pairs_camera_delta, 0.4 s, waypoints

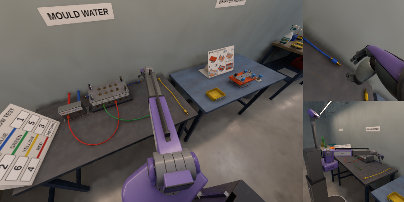R -84 -257 1181, 0 44 90, -39 -83 41, 36, tips 15 22 122, 23 73 123, 7 73 123, -9 31 78, -19 32 71. Base. Camera 808, 0 -67 -75

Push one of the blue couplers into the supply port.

position x=-9 y=+0 z=+44 rotation rx=+0.5 ry=-0.9 rz=-0.3 grip=+1 thumb thumb_x=+0 thumb_y=-1 thumb_z=-1 index index_x=+0 index_y=+0 index_z=+0 middle middle_x=+0 middle_y=+0 middle_z=+0 ring ring_x=+0 ring_y=+0 ring_z=-1 little little_x=+1 little_y=+0 little_z=+0 | base forward=+0 left=+0 turn_left=+0.0
